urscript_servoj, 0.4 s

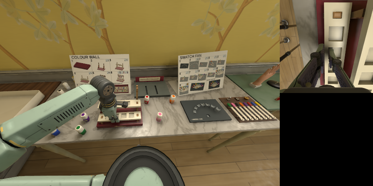R joints -104 101 80 138 75 88 47, 490 171 65, 1 0 -100, 99 15 1, 9. Torso joints 616. Base. Camera 236 7 547, 70 6 -71, 9 -100 0
servoj([-1.8166, 1.7691, 1.3896, 2.4107, 1.3044, 1.5349, 0.8127])
rq_move(236)
set_torso([0.616])
set_base([0.000, 0.000, 0.0000])

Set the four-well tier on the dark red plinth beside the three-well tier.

servoj([-1.8141, 1.7688, 1.3902, 2.4102, 1.3048, 1.5348, 0.8196])
rq_move(205)
